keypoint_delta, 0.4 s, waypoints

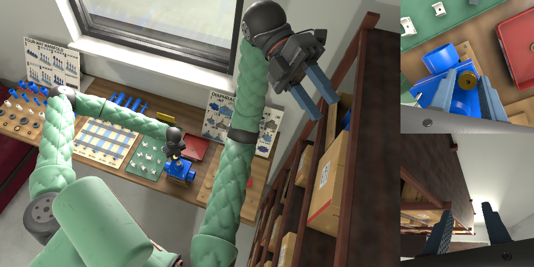R 215 392 314, 41 13 -90, 19 -98 -5, 40. L -123 1367 738, 0 100 0, 85 0 52, 31. Base. Camera 1482, 1 84 55, 100 -1 0

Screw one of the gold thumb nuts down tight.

R500500500 L500500499460499527538499478 B500500500
